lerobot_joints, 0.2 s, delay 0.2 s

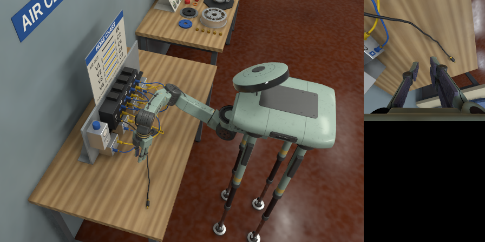R joints 10 107 -63 94 104 -104 30, 608 343 185, 10 18 -98, -88 48 0, 27. Torso joints 579. Base. Camera 216 1169 1528, 15 -63 -76, -96 -28 4
{"j1.pos": 9.7, "j2.pos": 106.8, "j3.pos": -63.2, "j4.pos": 94.3, "j5.pos": 103.9, "j6.pos": -103.9, "j7.pos": 29.7, "grip.pos": 22, "t1.pos": 579.2, "forward.pos": 0.0, "left.pos": 0.0, "turn_left.pos": 0.0}

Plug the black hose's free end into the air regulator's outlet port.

{"j1.pos": 3.5, "j2.pos": 102.7, "j3.pos": -65.1, "j4.pos": 94.7, "j5.pos": 101.8, "j6.pos": -102.0, "j7.pos": 17.4, "grip.pos": 22, "t1.pos": 579.2, "forward.pos": 0.0, "left.pos": 0.0, "turn_left.pos": 0.0}
